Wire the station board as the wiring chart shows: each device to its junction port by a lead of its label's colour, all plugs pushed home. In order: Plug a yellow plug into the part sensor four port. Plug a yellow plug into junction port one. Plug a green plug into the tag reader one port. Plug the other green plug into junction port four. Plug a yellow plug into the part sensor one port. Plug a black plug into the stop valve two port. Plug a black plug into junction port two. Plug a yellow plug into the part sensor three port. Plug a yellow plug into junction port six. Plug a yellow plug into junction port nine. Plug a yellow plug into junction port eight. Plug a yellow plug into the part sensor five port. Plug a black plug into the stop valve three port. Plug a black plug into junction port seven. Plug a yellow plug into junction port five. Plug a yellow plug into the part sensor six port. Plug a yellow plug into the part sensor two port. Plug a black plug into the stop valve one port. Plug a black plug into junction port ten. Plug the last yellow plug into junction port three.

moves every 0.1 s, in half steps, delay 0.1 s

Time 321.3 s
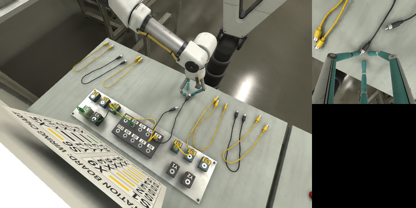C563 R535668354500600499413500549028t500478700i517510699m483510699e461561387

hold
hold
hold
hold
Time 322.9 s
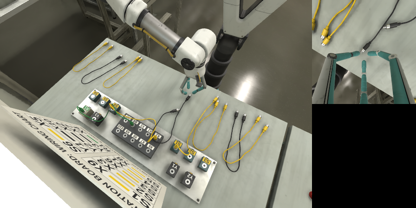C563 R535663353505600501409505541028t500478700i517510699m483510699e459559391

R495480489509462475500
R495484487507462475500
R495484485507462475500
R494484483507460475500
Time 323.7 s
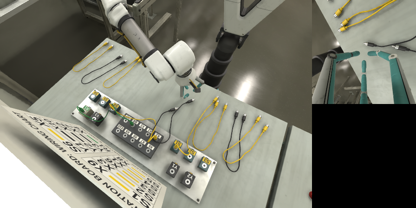C563 R534657349530594518405531500028t500478700i517510699m483510699e455565399

R494492477507460475500
R494494477509462475500
R496494478509462475500
R496498478509462475500
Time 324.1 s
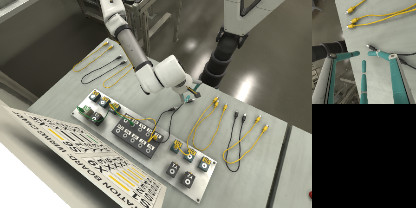C563 R533655346539586532414547479028t500478700i517510699m483510699e457571394

R498500476507462475500
R496502476507462475500
R498506476507462475500
R498508478507460475500
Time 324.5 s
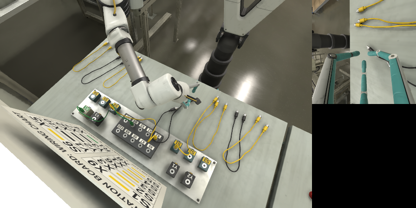C563 R532655343543579543427559465028t500478700i517510699m483510699e460575389

R500510478506462477500e536528443
R500512480506462477500e538528444
R502516484506462477500e542530444
R501518488506462477500
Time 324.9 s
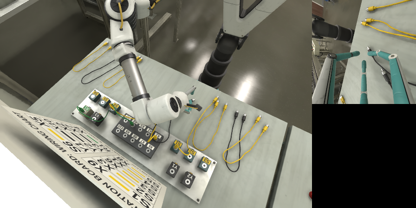C563 R532657340543571556446570453028t500478700i517510699m483510699e466580379

R503518492506466479500
R503516494506472482500
R502512496503480488500
R502512498503486492500
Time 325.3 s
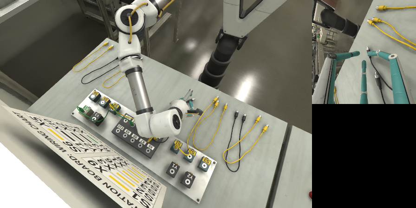C563 R532659339540563567465578447028t500478700i517510699m483510699e474585371

R504510500
R502508500
hold
hold
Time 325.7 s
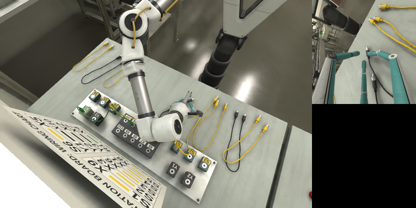C563 R532661339538561569470579447028t500478700i517510699m483510699e477587369

hold
hold
hold
hold
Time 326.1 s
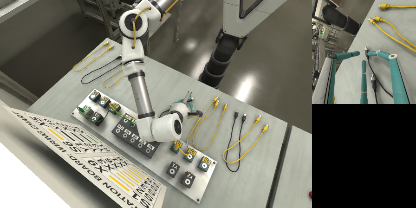C563 R532661339538561569470579447028t500478700i517510699m483510699e477587369

hold
hold
hold
hold
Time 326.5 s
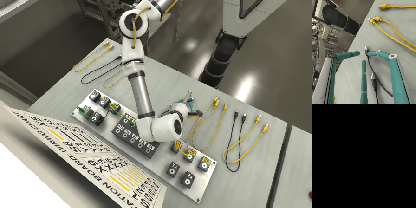C563 R532661339538561569470579447028t500478700i517510699m483510699e477587369

hold
hold
hold
hold
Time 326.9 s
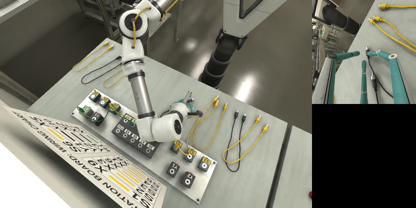C563 R531661339538561569470579447028t500478700i517510699m483510699e477587369

hold
hold
hold
hold
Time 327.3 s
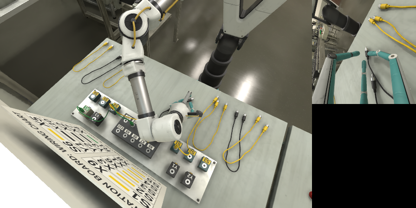C563 R531661339538561569470579447028t500478700i517510699m483510699e477587369

hold
hold
hold
hold
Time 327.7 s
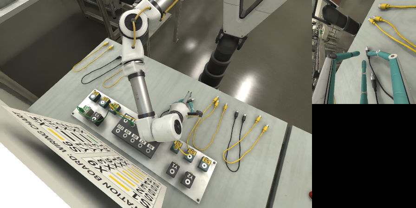C563 R531661339538561569470579447028t500478700i517510699m483510699e477587369

hold
hold
hold
hold
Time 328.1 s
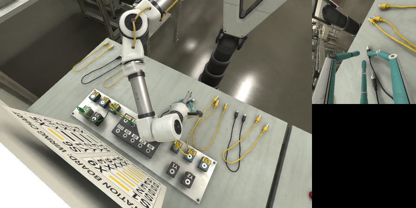C563 R531661339538561569470579447028t500478700i517510699m483510699e477587369

hold
Ri496498500m504498500
hold
Ri497498500
hold
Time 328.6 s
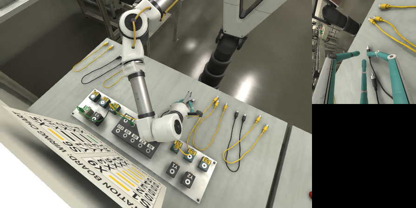C563 R531661339538561569470579447023t500478700i514508699m487508699e477587369

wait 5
R502498500498506500500
R500498500498512500500
R496498500500524500500
R492498499500534500500
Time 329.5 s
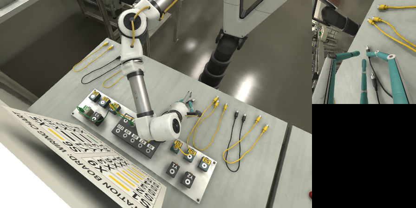C563 R532661338541562567468579447023t500478700i513508699m487508699e476587370

R492498499500542500500
R492498501500544500500
R492498501500544500500
R494498499500544500500
